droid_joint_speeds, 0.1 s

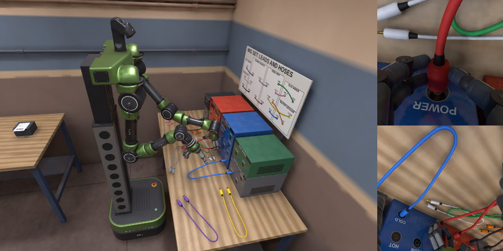R joints 14 -13 140 -4 -84 -148, 421 -275 182, 20 24 -95, -76 65 0, 126, tips 0 -75 146, 12 74 146, -12 74 147. L joints -32 38 51 -34 -98 -58, 638 -57 56, 18 -12 -98, 4 99 -11, 18, tips 0 16 145, 12 -19 147, -12 -19 147. Torso joints 631. Base. Camera 158 -1172 1061, 19 80 -56, 98 -20 4

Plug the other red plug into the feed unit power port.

[0.00, 0.00, 0.00, 0.00, 0.00, 0.00, 0.00, 0.000, 0.000, 0.000, 0.000, 0.000, 0.000, 0.000, 0.000, 0.000, 0.02, 0.04, -0.08, 0.00, 0.04, 0.01, 0.97, 0.000, 0.000, 0.000, 0.000, 0.000, 0.000, 0.000, 0.000, 0.000, 0.000, 0.000, 0.000, 0.00]
